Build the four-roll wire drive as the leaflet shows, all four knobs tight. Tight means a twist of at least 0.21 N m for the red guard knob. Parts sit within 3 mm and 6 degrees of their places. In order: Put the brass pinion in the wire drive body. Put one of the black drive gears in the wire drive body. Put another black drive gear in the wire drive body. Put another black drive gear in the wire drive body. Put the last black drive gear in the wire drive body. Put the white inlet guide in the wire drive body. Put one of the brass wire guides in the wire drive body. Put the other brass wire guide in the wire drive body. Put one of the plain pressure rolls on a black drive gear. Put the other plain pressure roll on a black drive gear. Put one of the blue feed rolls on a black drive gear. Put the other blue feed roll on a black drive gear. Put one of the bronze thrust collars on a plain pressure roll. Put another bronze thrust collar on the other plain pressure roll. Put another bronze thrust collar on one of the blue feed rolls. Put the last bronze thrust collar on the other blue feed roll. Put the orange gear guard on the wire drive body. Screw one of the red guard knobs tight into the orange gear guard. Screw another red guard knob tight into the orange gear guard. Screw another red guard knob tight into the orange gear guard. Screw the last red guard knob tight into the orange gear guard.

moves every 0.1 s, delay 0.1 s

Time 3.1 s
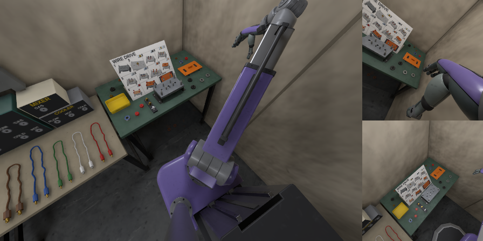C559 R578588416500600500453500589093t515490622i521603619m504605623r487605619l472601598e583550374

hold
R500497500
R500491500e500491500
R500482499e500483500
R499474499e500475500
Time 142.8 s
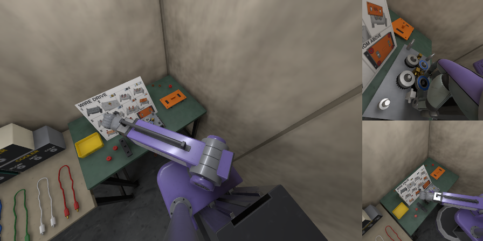C559 R433682346500600499593501536013t517524604i517572605m507532570r492528564l483531556e432628322

R501505500
R501505500
hold
hold
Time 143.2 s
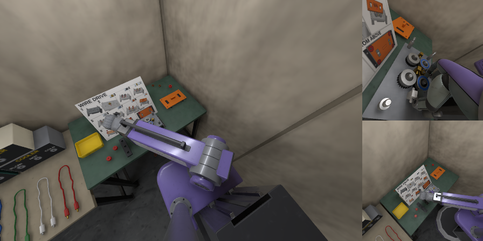C559 R433684346500600500593500536013t517524604i517572604m507532570r492528564l483531556e431630322

R500499501
hold
hold
hold
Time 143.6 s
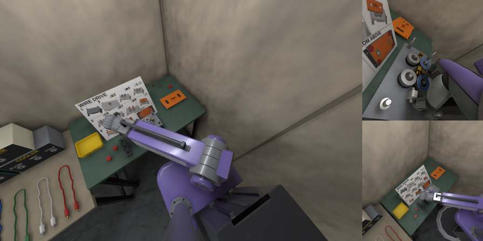C559 R433684346500600500593501536013t517524604i517572605m507532570r492528564l483531556e431629322

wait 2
Rt500506498i501495499r500500499
R501499501t500501500i500499500r500500499l500500501
R501499501500499500500t500499500i500501500r499500500l499500500
R501499501r499500500l501500500
Rt500499500i500501500r501500500l501500500
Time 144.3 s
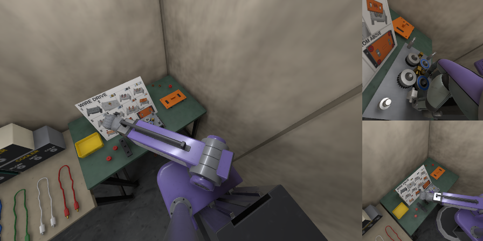C559 R433683346500600500593500537015t518523605i517573605m507532570r491528564l483531556e432629322

R501496502i500502500r501500500
R502487503500499500500t499496502i499505500
R504479508500497500500t498494502i499506500m500501508r499500504l500500502
R511477525500490500500i500504500m500501511r499502509l499500508
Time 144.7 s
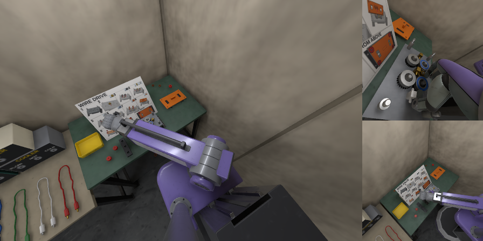C559 R433681346500600500593500537019t517520606i516577605m507532570r492528565l483531556e432626323

R519481544500483500500t500498500i500501500m500502511l499501511
R525484558501477500500t500501500i500499500m499503509r500502508l499501510
R527487563501475500500m499503506r500501503l500500505
R528490564501474500500t500501500r500501503l500501504
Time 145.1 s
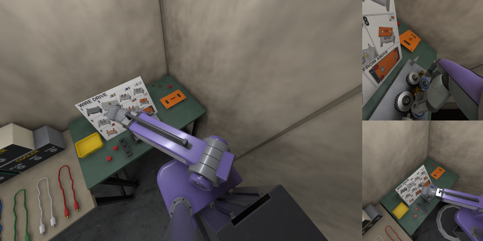C559 R440674363500600499581501558024t516518607i516578605m506535584r492531576l482532567e443621334

R529494564501474500500m500501502
R529501564502473500500
R528508564502473501500
R527513563502473501500l500500501
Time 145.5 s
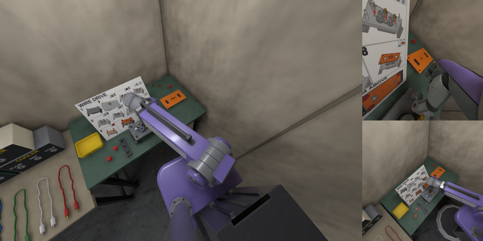C559 R451673388500600499556501583024t516518607i516578605m506536586r492532578l482532570e458621349

R527516564502473501500
R525518564502473500500
R523519564502474500500
R519519565502477500500
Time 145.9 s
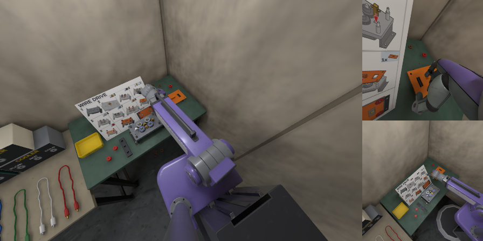C559 R460679413500600499523501597024t516518606i516578605m506536586r492532578l482532570e472626367

R514519565501481501500
R506517564501486501500
R498516560501491501500
R490516555502497500500
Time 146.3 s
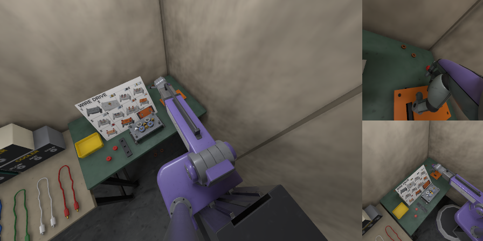C559 R463687440500600499499501600024t516518606i516578605m506536586r492532578l482532570e478632390

R483516551501502500500
R478515547501506500500
R475514545501508501500
R475513539501508501500
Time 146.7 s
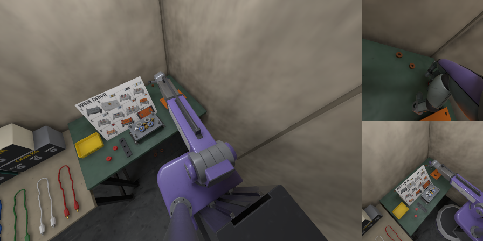C559 R457692457500600499503501600024t516518606i516578605m506536586r492532578l482532570e469638409

R476512533501508501500
R482513524501506500500
R489513515501505500500
R495509507
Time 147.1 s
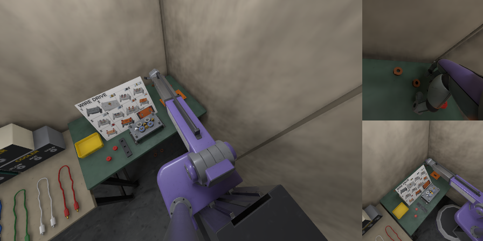C559 R449698469500600500513500599024t516518606i516578605m506536586r492532578l482532570e460643419

hold
hold
hold
hold
hold
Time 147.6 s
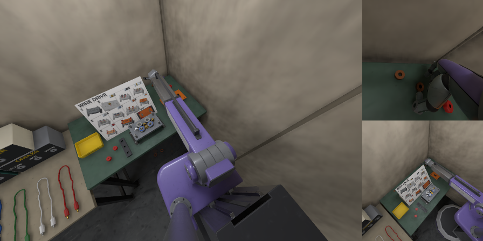C559 R448699470500600500514500599024t516518606i516578605m506536586r492532578l482532570e459644420

R501498499
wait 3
R504501499t500503498i500497500
R505504498t501504498i501495500
R505508498t501504498i501495500
R502509499t500501500i500499500
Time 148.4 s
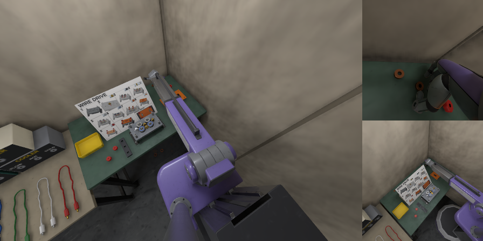C559 R449701470500600500514500599019t517521605i517575605m506536586r492532578l482532570e460646419

R501509500t500506498i500494498m500500499r500499498l501500499
R501507499t500501500i500499500m500501500r499500500l500500501
R501504499t500502499i500497499m500501500l501500500
R501501499t501507498i501492498m500499497r500499496l501500498
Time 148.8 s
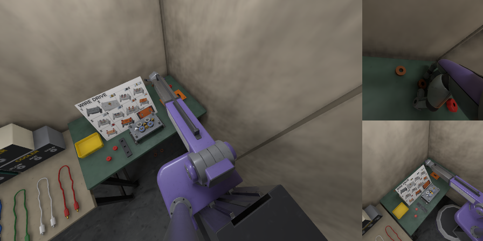C559 R449704470500600500514500599014t517525604i517571605m506536586r491531578l482532570e460648419

Rt500499500i500500501m500500501r501500500l501500501
Rr500500501
Ri499505502
Rt501502501i500497501l500501501
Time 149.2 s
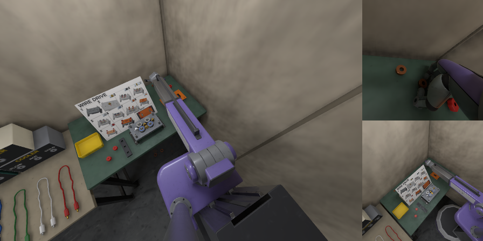C559 R449704470500600500514500599013t517525604i518569604m506536587r491531578l482532570e460648419

Rt501504500r500500499
Rt500505500i500496500
Rt500504500i501496500
Ri501495500
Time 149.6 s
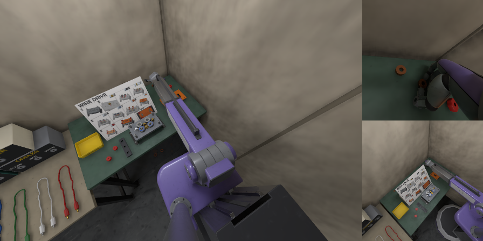C559 R449704470500600500514500599008t517529604i518566605m506536587r491531578l482532571e460648419

Rt500498500i500500501
Rt500500499i500498499m500500499r500500499l501500499
Rt500504498i500496498m500498496r500499496l501499497
Rt501506497i501495497l502499496
